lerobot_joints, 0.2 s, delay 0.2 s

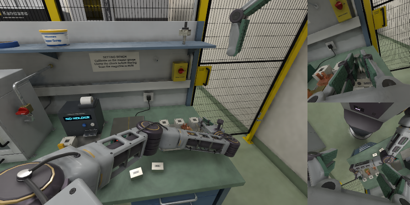R joints 137 17 -81 86 -44 112 -98, 350 27 611, 0 0 -100, 0 100 0, 112. L joints 67 12 -90 57 -6 -94 -74, 794 208 118, 64 75 -17, 76 -65 -3, 19. Torso joints 405. Camera 97 55 653, 68 52 -52, 61 -79 0
{"right_j1.pos": 136.9, "right_j2.pos": 17.2, "right_j3.pos": -80.9, "right_j4.pos": 86.1, "right_j5.pos": -43.7, "right_j6.pos": 111.6, "right_j7.pos": -97.9, "right_grip.pos": 100, "left_j1.pos": 66.9, "left_j2.pos": 11.7, "left_j3.pos": -90.3, "left_j4.pos": 56.8, "left_j5.pos": -5.6, "left_j6.pos": -94.0, "left_j7.pos": -74.0, "left_grip.pos": 17, "t1.pos": 405.1}

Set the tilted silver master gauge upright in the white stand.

{"right_j1.pos": 136.9, "right_j2.pos": 17.1, "right_j3.pos": -80.9, "right_j4.pos": 86.0, "right_j5.pos": -43.7, "right_j6.pos": 111.6, "right_j7.pos": -98.0, "right_grip.pos": 100, "left_j1.pos": 67.2, "left_j2.pos": 10.4, "left_j3.pos": -93.3, "left_j4.pos": 54.9, "left_j5.pos": -6.4, "left_j6.pos": -95.0, "left_j7.pos": -71.4, "left_grip.pos": 0, "t1.pos": 405.1}
